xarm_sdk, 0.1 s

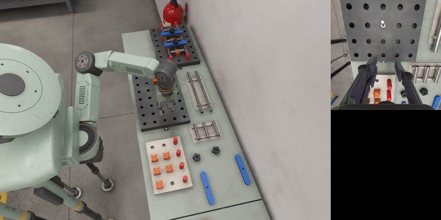R 584 139 130, 1 0 -100, 100 0 1, 41. Base. Camera 462 -431 1006, 11 54 -84, 98 -20 0
arm.set_servo_cartesian([583.9, 139.1, 130.5, 179.6, -0.2, 90.1])
arm.set_gripper_position(293)
base.move(0.0, 0.0, 0.0)

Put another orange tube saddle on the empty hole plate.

arm.set_servo_cartesian([572.9, 86.2, 123.5, 179.8, 0.3, 90.1])
